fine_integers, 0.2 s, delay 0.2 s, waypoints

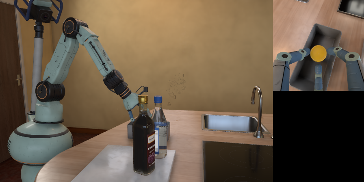R 349 -413 1006, 56 -26 -79, -72 -62 -31, 48, tips 0 -31 147, 28 16 146, -28 16 146. Camera -232 -1350 1320, 48 86 -16, 87 -49 -2
34941,-41325,100622,-26088,13639,-10184,4757,0,-3079,14658,2781,1606,14635,-2803,1634,14638

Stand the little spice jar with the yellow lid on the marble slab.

34934,-41294,100699,-26079,13624,-10274,4083,0,-2981,14684,2730,1557,14655,-2184,1316,14637
